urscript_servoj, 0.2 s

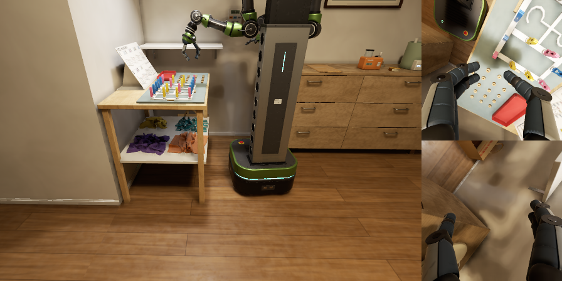R joints -48 -11 116 -15 -105 2, 391 36 969, 61 32 -73, 44 63 64, 126, tips 0 -75 146, 12 74 147, -12 74 147. L joints 85 -16 123 -14 -78 -157, 87 525 960, 1 -15 -99, -32 94 -15, 41, tips 0 30 145, 12 -29 146, -12 -29 146. Torso joints 758. Base. Camera -1490 520 1188, 88 -7 -48, -7 -100 0
servoj([-0.8417, -0.1849, 2.0188, -0.2538, -1.8240, 0.0275]) # right
rq_move(0) # right
set_thumb([0.000, -0.075, 0.146]) # right
set_index([0.012, 0.074, 0.147]) # right
set_middle([-0.012, 0.074, 0.147]) # right
servoj([1.4750, -0.2792, 2.1434, -0.2489, -1.3682, -2.7394]) # left
rq_move(171) # left
set_thumb([0.000, 0.030, 0.145]) # left
set_index([0.012, -0.029, 0.146]) # left
set_middle([-0.012, -0.029, 0.146]) # left
set_torso([0.758])
set_base([0.000, 0.000, 0.0000])

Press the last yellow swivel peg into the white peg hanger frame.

halt
